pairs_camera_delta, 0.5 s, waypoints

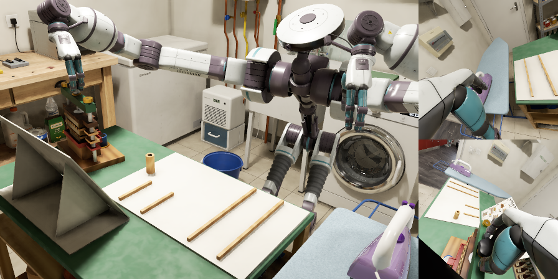R -459 -194 1272, -2 90 44, 44 41 -80, 47, tips 21 23 154, 34 91 155, 9 91 155. L 401 -71 1074, -3 90 44, 18 -43 88, 119, tips 21 14 152, 30 -130 154, 6 -130 154. Camera 684, 3 -90 -44

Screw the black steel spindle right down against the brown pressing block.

R: position x=+1 y=+0 z=+0 rotation rx=-1.1 ry=+46.9 rz=+23.2 grip=-17 thumb thumb_x=+2 thumb_y=+14 thumb_z=-3 index index_x=-1 index_y=-8 index_z=-2 middle middle_x=-1 middle_y=-6 middle_z=-2 | L: position x=+0 y=-1 z=+1 rotation rx=-0.1 ry=+0.0 rz=+0.0
